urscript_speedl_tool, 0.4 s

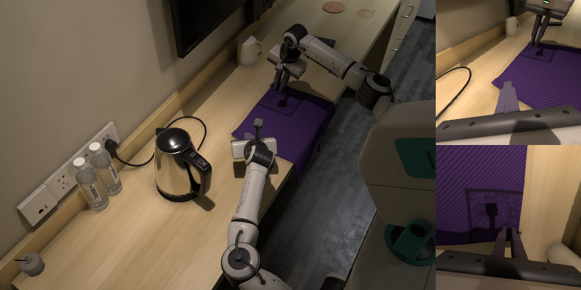R 172 971 1129, -12 97 21, -77 -22 60, 12. L 46 967 884, -8 56 82, 100 0 9, 0. Camera 1739, -4 75 66, 100 5 0

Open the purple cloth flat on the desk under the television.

speedl(in_tool([0.000, 0.000, 0.000, 0.00, 0.00, 0.00]), a=5) # right
rq_move(231) # right
speedl(in_tool([0.006, 0.067, -0.058, -0.05, -0.16, 0.05]), a=5) # left
rq_move(255) # left
